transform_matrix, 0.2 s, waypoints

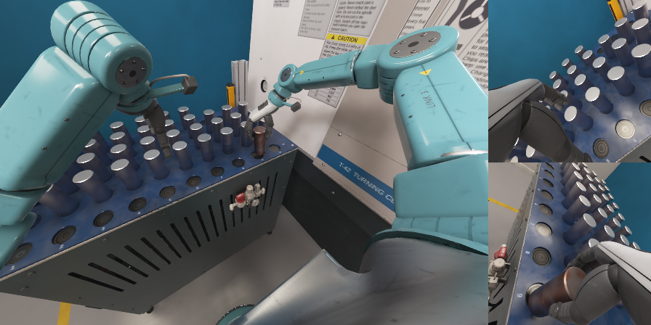R 551 -371 1037, -4 -7 -100, 53 84 -8, 42, tips 16 18 125, 24 75 125, 5 75 126. L 507 -40 1170, 0 0 -100, -100 0 0, 96, tips 15 12 123, 21 -106 124, 4 -106 125. Camera 128 -43 1404, 62 -37 -69, -52 -86 0
right matrix: -0.845 0.534 -0.039 0.551 0.535 0.842 -0.068 -0.371 -0.003 -0.078 -0.997 1.037; gripper: 0.042; thumb: 0.016 0.018 0.125; index: 0.024 0.075 0.125; middle: 0.005 0.075 0.126
left matrix: 0.001 -1.000 -0.001 0.507 -1.000 -0.001 0.001 -0.040 -0.001 0.001 -1.000 1.170; gripper: 0.096; thumb: 0.015 0.012 0.123; index: 0.021 -0.106 0.124; middle: 0.004 -0.106 0.125

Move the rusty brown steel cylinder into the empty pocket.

right matrix: -0.845 0.534 -0.041 0.551 0.535 0.840 -0.087 -0.406 -0.012 -0.096 -0.995 1.041; gripper: 0.027; thumb: 0.018 0.052 0.114; index: 0.022 0.058 0.121; middle: 0.005 0.057 0.120
left matrix: 0.001 -1.000 0.000 0.505 -1.000 -0.001 0.000 -0.039 0.000 0.000 -1.000 1.171
